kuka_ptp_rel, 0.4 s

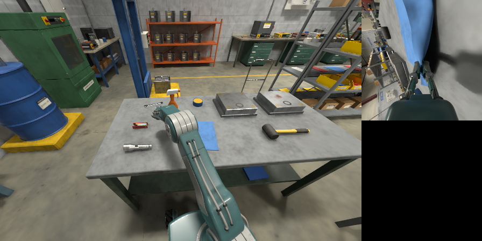R joints -19 53 71 -45 90 44, 589 41 50, -15 -80 -58, 11 57 -82, 4. Base. Head -8 42. Camera 25 144 630, 73 -10 -67, -14 -99 0

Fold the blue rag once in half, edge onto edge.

PTP_REL {A1 -1.38, A2 1.57, A3 -2.92, A4 2.81, A5 0.00, A6 -0.21}
GRIP(0.0)
